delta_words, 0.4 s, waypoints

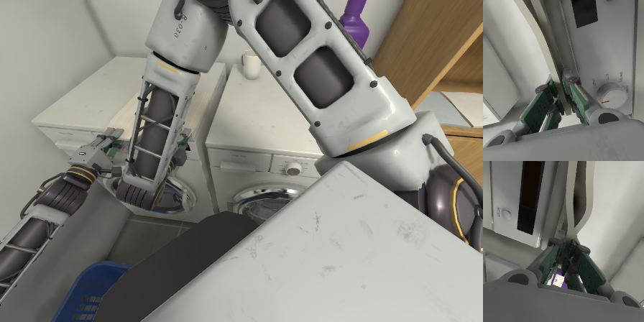R -184 397 426, 13 20 97, 2 -98 20, 5. L -407 415 441, 14 1 99, -1 100 -1, 9. Camera 422, 0 78 63, 100 0 0

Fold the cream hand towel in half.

R right 0 tipaway 0 close 5 L left 1 up 4 away 1 tipaway 3 open 13
